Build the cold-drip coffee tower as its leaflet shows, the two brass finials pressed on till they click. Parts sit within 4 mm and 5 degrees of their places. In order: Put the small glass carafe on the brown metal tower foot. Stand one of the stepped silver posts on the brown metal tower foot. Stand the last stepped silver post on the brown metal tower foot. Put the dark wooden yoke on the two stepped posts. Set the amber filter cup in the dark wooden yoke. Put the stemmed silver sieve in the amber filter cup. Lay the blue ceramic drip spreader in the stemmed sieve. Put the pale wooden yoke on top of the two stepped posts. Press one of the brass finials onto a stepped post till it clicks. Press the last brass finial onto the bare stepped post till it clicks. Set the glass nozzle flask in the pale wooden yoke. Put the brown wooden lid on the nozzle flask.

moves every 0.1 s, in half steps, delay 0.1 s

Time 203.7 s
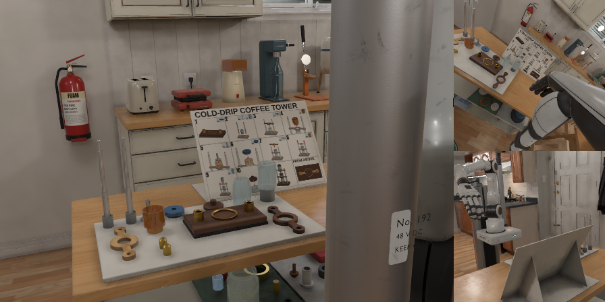C515 R590546459500600500467500594136t521485675i530648677m506649678r482650673l460647646e545468347

hold
Ri499500500m500498500
Ri497500500m500473498r500485502l500497502
Ri494500500m501437479r501441491l502469509
Ri493500499m502423446r502417458l509424494
Rm503446440r503431425l510415454
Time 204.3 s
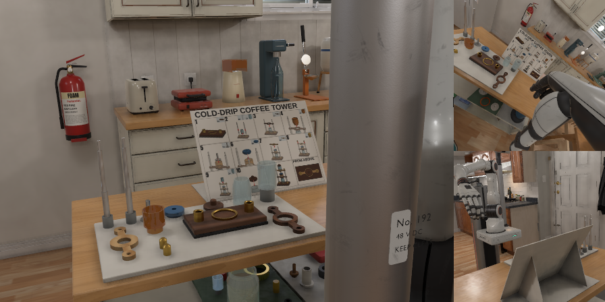C515 R590546459500600500467500594126t521485675i527648677m506616673r482625674l461637651e545468347

Rm502478458r502470435l506447436
Rm501496484r501495467l501487452
R500500500m500499491r501500492l500501479
Ri500501500m500500493r501500497l501501493
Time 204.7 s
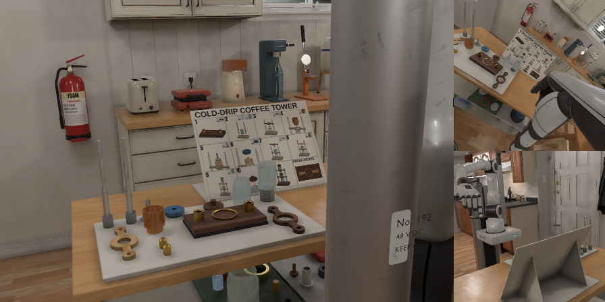C515 R590546459500600500467500594097t521484675i522643678m509562612r485557597l469554593e545468346

R500492500t500506501i500496500m500500495l501500496
R500482500t500511501i500490500r500500499
R493474507t500513501i500488500
R479474518t500513500i500489500
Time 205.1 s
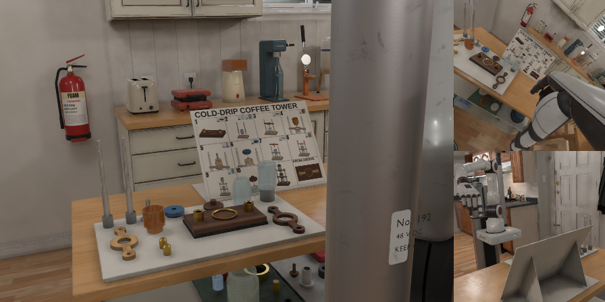C515 R590544459500600500467500594088t522491676i522637678m509562605r486557594l470555585e545468346

R462486532500496500500t500512500i500488500
R449502548500494500500t500512500i500489500
R440520559500490500500t500502500i500499500
R433530566501484501500t500513500i500490500m500500498r500500498l501501498
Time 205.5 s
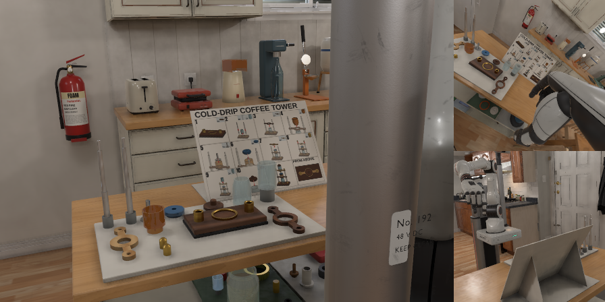C515 R582541466500600500465500593064t522507677i522622678m509562605r486557594l470555585e546468348

R429534570503480500500t500502500i500498500m501500500r499500500l500500499
R425536569503476500500t500504500m500500501r500500501
R426536568503474503500r500500501l500500501
R426538570503472503500t500501500
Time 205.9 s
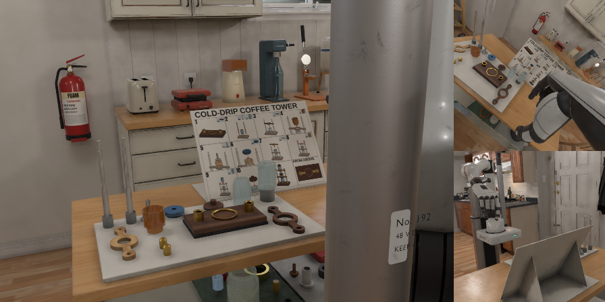C515 R567548481501600499451502587056t522513677i522618678m509562605r486557594l469555584e551469359

R426538568504472501500
R423536565504472501500
R422536566503472503500
R426536568503474503500
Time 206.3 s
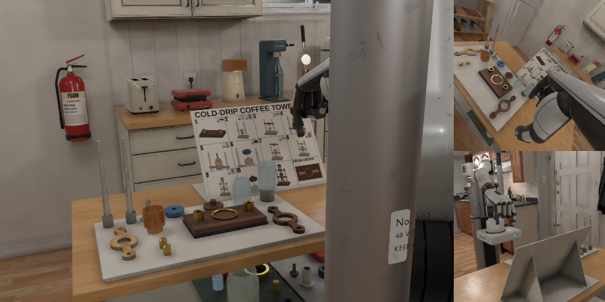C515 R551556496501600499434501575056t522514677i522619678m509562606r486557594l469555585e553472376

R426538568503472503500
R425538566504472501500
R423538565504474501500
R423538565503474503500
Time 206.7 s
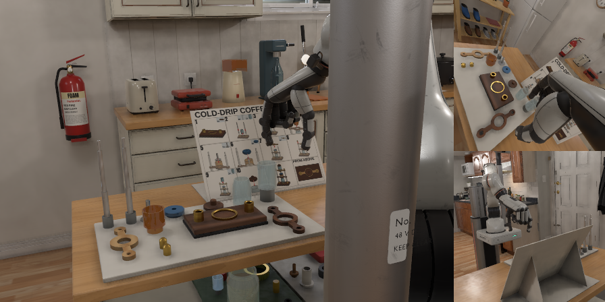C515 R534565510501600499420501559056t522514677i522619678m509562606r486557594l469555585e552480394

R426542568503476503500
R429544568503478503500
R433546560503484503500
R443552553503490500500
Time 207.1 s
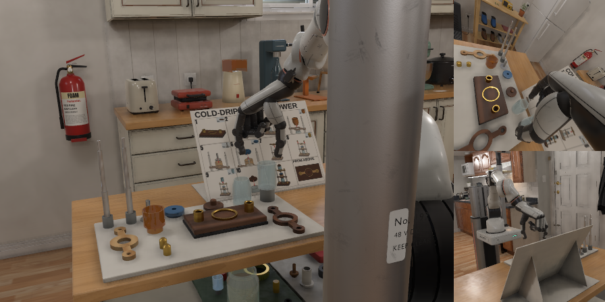C515 R518573525500600499410501544056t522514677i522619678m509562606r486557594l469555585e548495413

R459550538504494501500
R474544523
R490534510
R497524503
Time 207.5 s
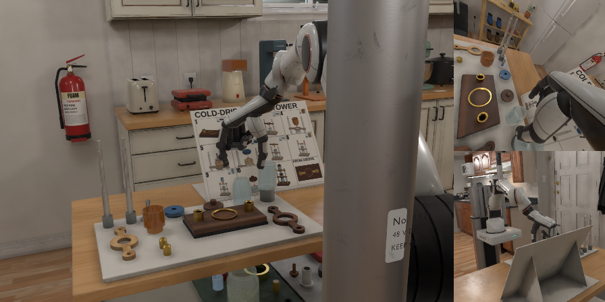C515 R508584534501600499408501538056t522514677i522619678m509562606r486557594l469555585e545507423

R500514500501500501500
hold
hold
hold
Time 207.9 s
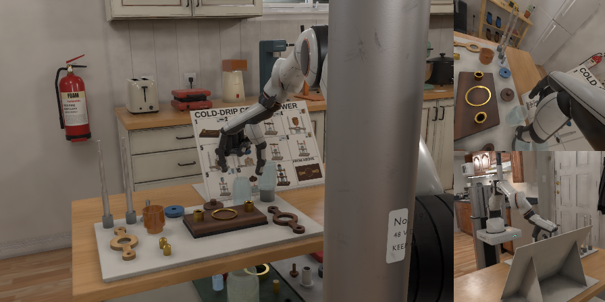C515 R507588535500600500408500538056t522514677i522619678m509562606r486557594l469555585e544508424

hold
hold
R501496496
hold
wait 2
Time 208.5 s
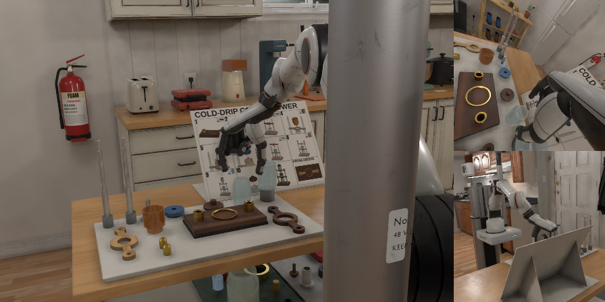C515 R507588534500600500408500538056t522514677i522619678m509562606r486557594l469555585e545508424

R500508497t500503500i500497500
R500518497t500505500i500496500
R501534496t500505500i500495500
R501542496t500504500i500495500
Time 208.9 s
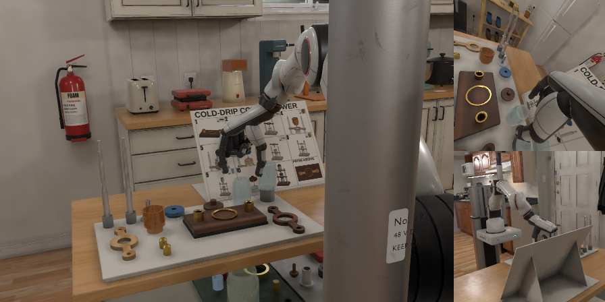C515 R507590534500600500408500539052t522516677i522616678m509562606r486557594l469555585e544508424

R499542496t499504500i499495500
R499536496t499504500i499495500
R500526497t500504500i500495500
R500516500t500504500i500494500
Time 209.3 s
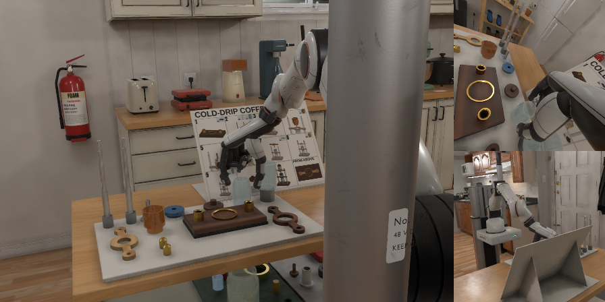C515 R507599534500600500408500538044t521521677i521610678m509562606r486557594l469555585e544510425

R500508500t500504500i500494500
Rt500504500i500494500
Rt500505500i500494500
Rt500505500i500494500
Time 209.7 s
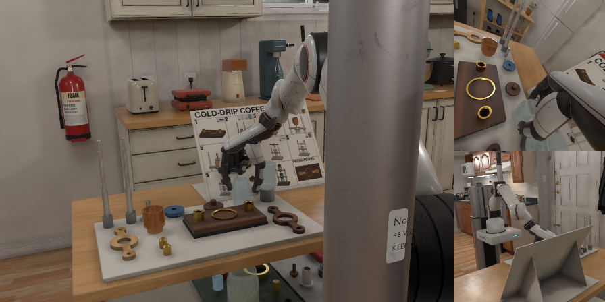C515 R507602534500600500408500538036t521526677i522604678m509562606r486557594l469555585e544511426

Rt500505500i500494500
Rt500503499i500495499m500500499
Rt501509499i501490498m500500496r500501497l501501497
Rt501514497i501485496m500499495r500500496l501501496
R501490499t501516497i501485496m500500495r500500496
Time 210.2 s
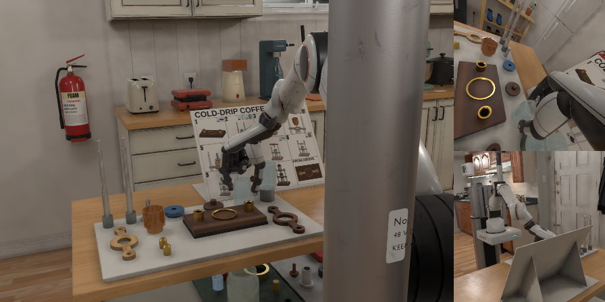C515 R507602534500600500408500539031t521529677i522600678m509562603r486557592l470556583e544511426

R500480497t501517497i501484497m500500495r500500496l501501496
R496464490i502484497m500500496r500500496
R490454476m500500496r500501496l501501497
R483452452m500500496r500501496l500501497
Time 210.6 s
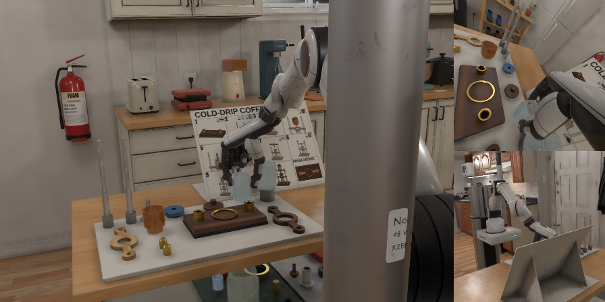C515 R507597533500600500408500539030t521529676i521599678m509562597r486557587l470557578e544509425

R475454429500498500500m500500496r500501496l500501497
R466464412m500500496r499501496l500501497
R461474406m500501496r499501496l500501497
R468486414
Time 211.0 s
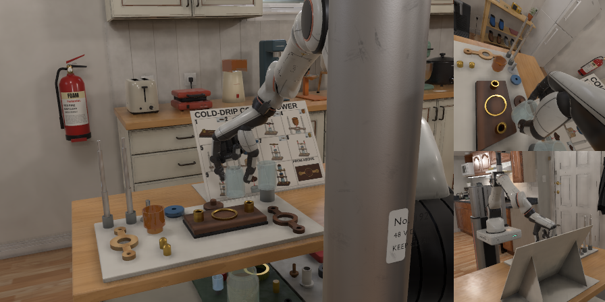C515 R501588517500600501408499538030t521529677i521599678m509562592r486558582l470559574e543494412

R475496426m500502498r500502498l500500498
R483510443
R489522463
R496524482
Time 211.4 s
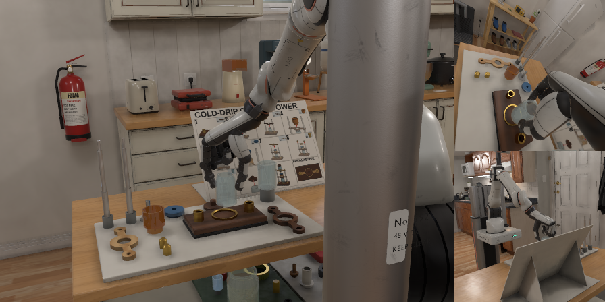C515 R495589503500600501408499538031t521529677i521599678m509564589r486560580l469559572e541484400

R499518493
R500508497
R501502499
hold
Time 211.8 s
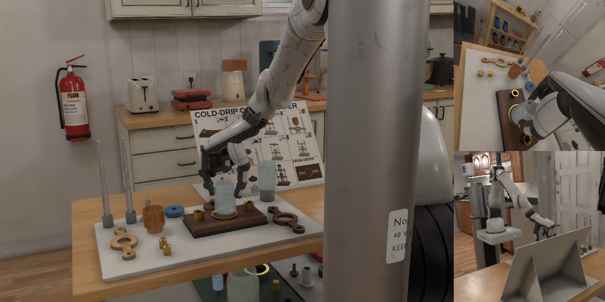C515 R495593501500600500407500538031t521529677i521599678m509564589r486560580l469559572e541484401

hold
R499502499
R494508500
R496512501
R500510500
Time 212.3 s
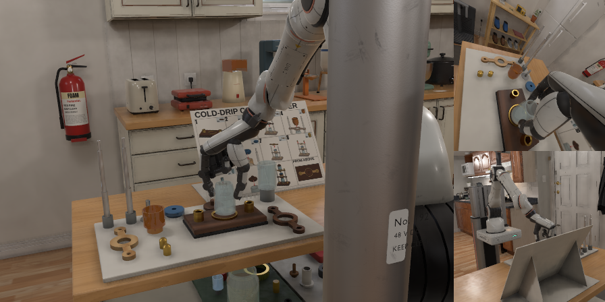C515 R494594502500600500407500538031t521529677i521599678m509564589r486560580l469559572e540485401

R500508497
R500506497
R500504497
R501500499
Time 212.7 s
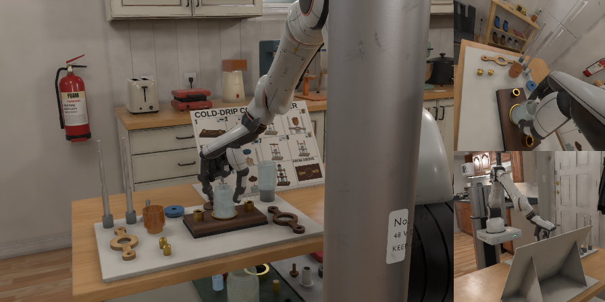C515 R494596502500600500407500538031t521529677i521599678m509564589r486560580l469559572e540486402

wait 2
Rt500508499i501492499
R501498499t499500500i500499500
R501496499t500499500i500501500
R501494496t500498500i500501500
R501488496t500498500i500502500
R501478496t500498500i500502500
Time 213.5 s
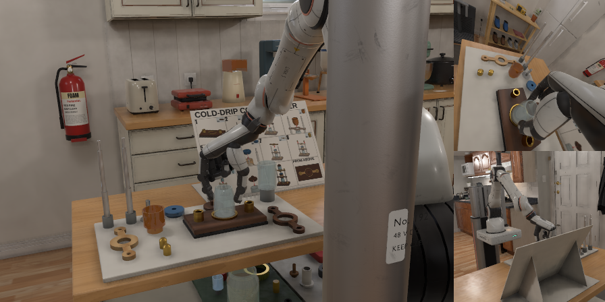C515 R494596501500600500407500538035t521527677i521601679m509564589r486560580l469559572e540485402

R500462497t500493500i500510500m500498506r500500504l501498504
R496446499m500499508r500498505l500498505
R484428499499504501500t500497500m500500508r500496506l501498508
R469418500494506503500m500500509r500498507l501499506
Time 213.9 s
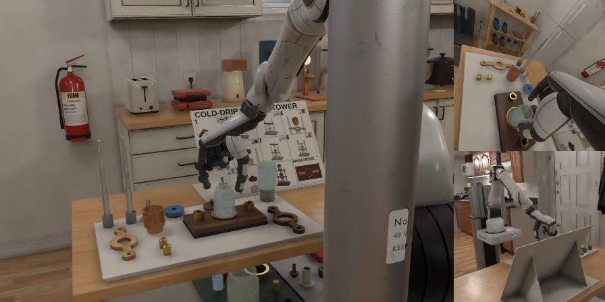C515 R493587501499600500408499538045t521520677i521611679m509563596r486559584l469557576e540483399

R450412504491508506500m500499507r500499506l500500504
R439420510490512507500m500499506r500501505l500500502
R428424510490516510500r500500503l500500502
R422428510490516510500r500500503l501500502
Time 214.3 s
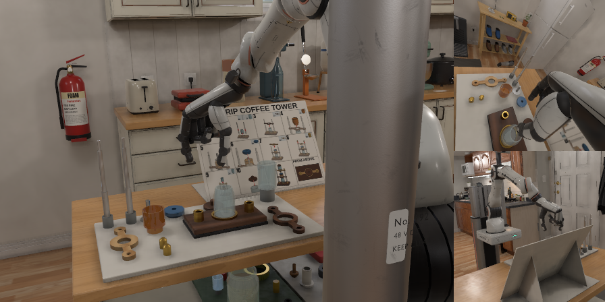C515 R481569503495600494411498546044t521521677i521612679m509562604r486557591l469556582e538482397

R417436509489516511500
R412444511489516511500l501499501
R414450512489516511500
R412450514489516511500l500499501
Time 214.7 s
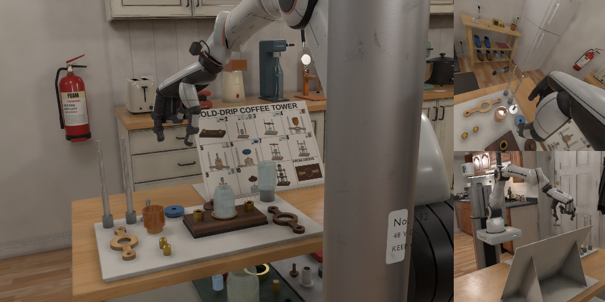C515 R462555505487598486418497556044t521521677i521612679m509562605r486557594l470556584e533485400

R412454514491516511500
R412462511493514510500
R422470510496510507500
R436480510497508506500
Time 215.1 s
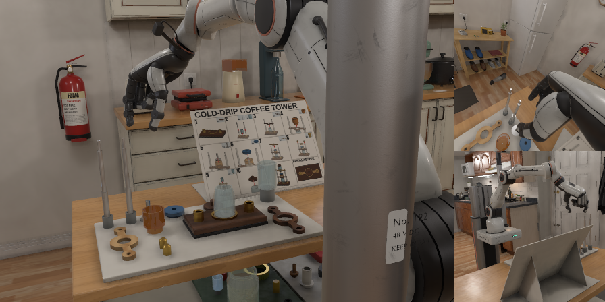C515 R442546507479596480424497565044t521521677i521612679m509562605r486557594l470555585e525492406

R455498505
R470514501
R486520500
R497516500
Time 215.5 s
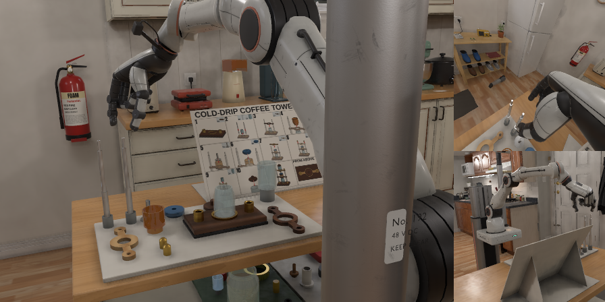C515 R433547508477595480426497567044t521521677i521612679m509562605r486557594l470555585e520497409

R503508500
hold
hold
hold
hold
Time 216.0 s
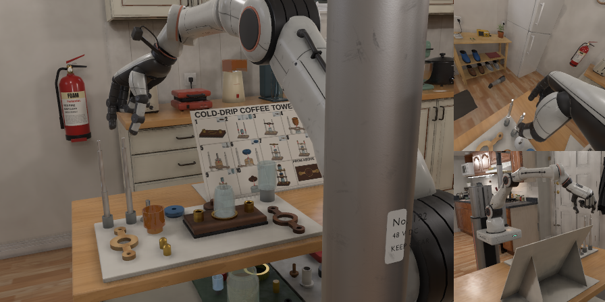C515 R432549509477595480426496567044t521521677i521612679m509562605r486557594l470555585e520497409

hold
hold
R504498499
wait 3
R501504499t500506500i500494500
R501514499
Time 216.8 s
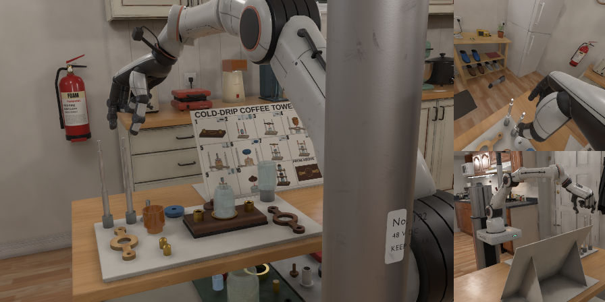C515 R433549509477595480426496567044t521521677i521612679m509562605r486557594l470555585e520497409

R501524496i500493500
R503528494t500505500i500492500
R503538494i500493499
R503548497t500504500i500492499
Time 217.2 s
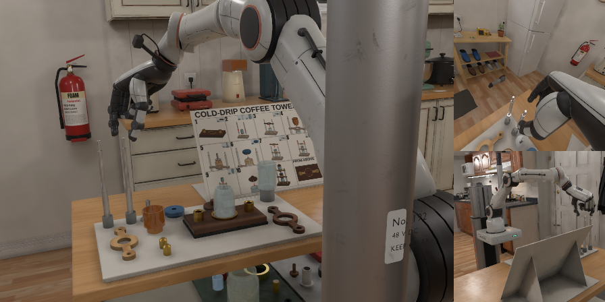C515 R433554508477595480426496567034t521528677i521604679m509562605r486557594l470555585e520496409

R499556499t500505500i500493500
R499558499t500505500i500495500
R499560499t500505500i500495500
R501560499t500505500i500494500
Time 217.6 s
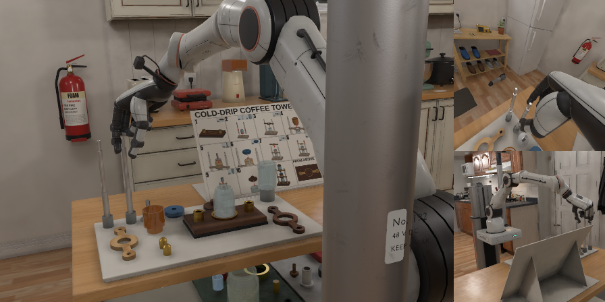C515 R432566508477595480426496567024t521533677i522595678m509562605r486557594l470555585e519497409

R503556497t500505500
R506550497t500505500i500494500
R506542500t500505500i500494500
R506532500t500505500i500494500
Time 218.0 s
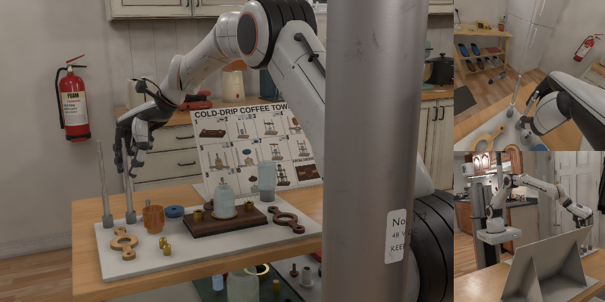C515 R432579508477595480426496567015t521539677i522589678m509562605r486557594l470555585e519499411

R504522499t500505500i501494500
R503512500t500505500i501494500
R501506501t500505500i501494500
Rt500505500i501494500
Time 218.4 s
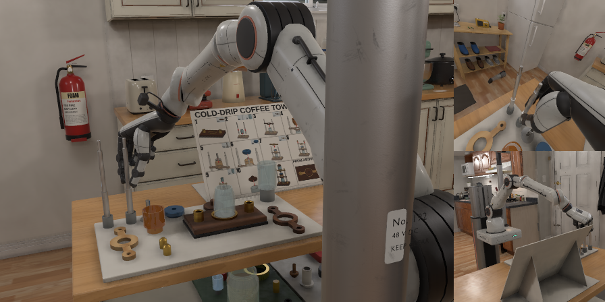C515 R433585508477595480426496567005t521545677i523581679m509562605r486557594l470555585e518500412

Rt500505500i501494500
Rt500503499i500496499
Rt501506498i501493497m500500498r500500498l501501498
Rt501510496i502490495m500499495r500500496l501501496
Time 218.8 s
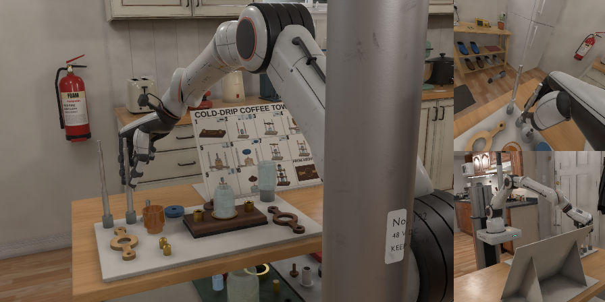C515 R433585509477595480426496567000t521548677i523578680m509562605r486557594l470555585e518500412

Rt501511497i502490496r500500496
Rt501511497i502489496m500500495r500500496l501501496
R503492500m500500495r500500496l501501496
R501488499r500500496
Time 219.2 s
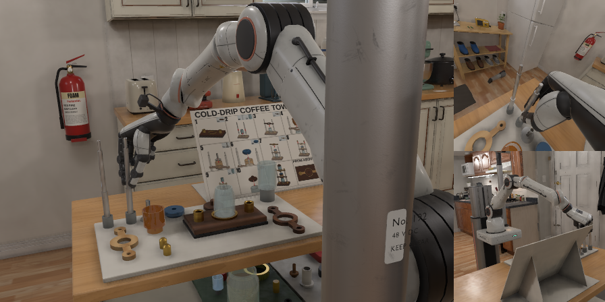C515 R433585509477595480426496567000t522550676i524578678m509561600r486557589l470556580e518500412

R501480499m500500496r500501496l500501497
R500474497m500500496r499501496l500501497
R501466499
R503464497m500501496r499501496l500501497
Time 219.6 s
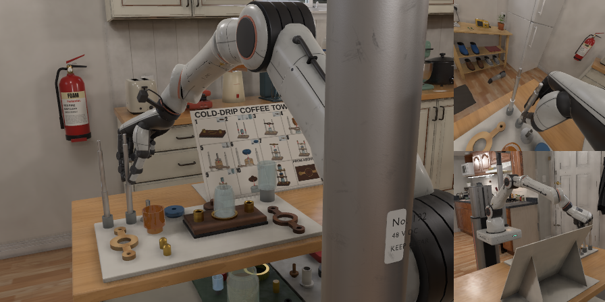C515 R432582509477595480426496567000t522550676i524578678m509561594r486558584l470558576e519500411

R506470497
R504478499
R503488500m500502498r500502499l500501499
hold
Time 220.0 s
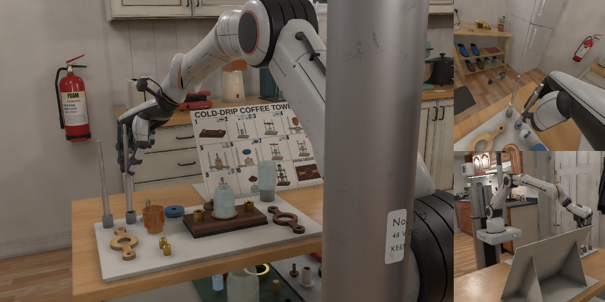C515 R433576508477595480426496567000t522550676i524578678m509562590r486558581l469559573e519498410

hold
R501488499r500502499
R503478500
R513464504
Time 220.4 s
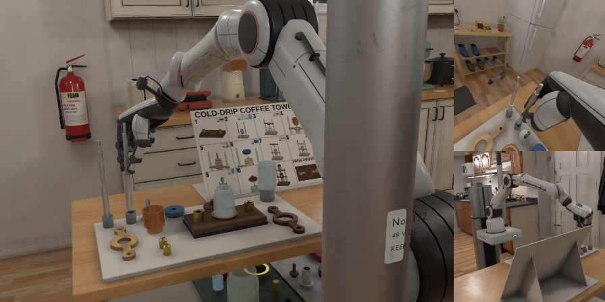C515 R433575509477595480426496567000t522550676i524578678m509564589r486560580l469560572e519498410

R530458510
R556456520
R580460527
R597470533499500499500
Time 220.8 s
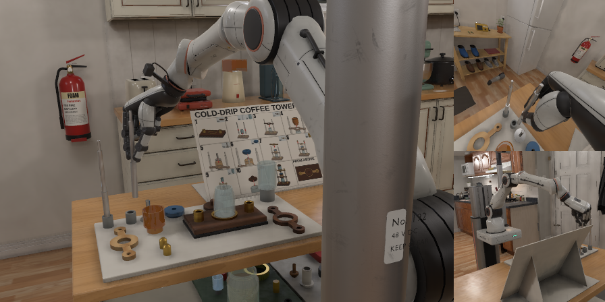C515 R439567511477595480426496567000t522550676i524578678m509564589r486561579l469560572e522497410

R606478533
R609486527497500497500
R612488522
R610486509497498497500
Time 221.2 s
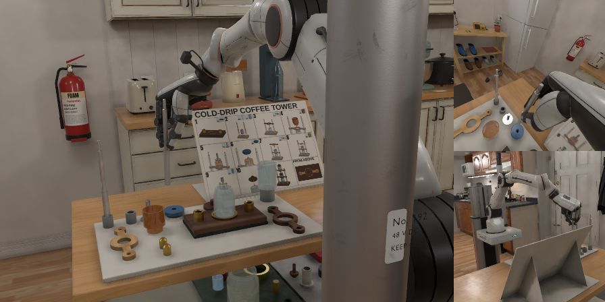C515 R461562518477595480427497568000t522550676i524578678m509564589r486561579l469560572e530496412

R610486495
R606488479499500496500
R599492469
R598500462
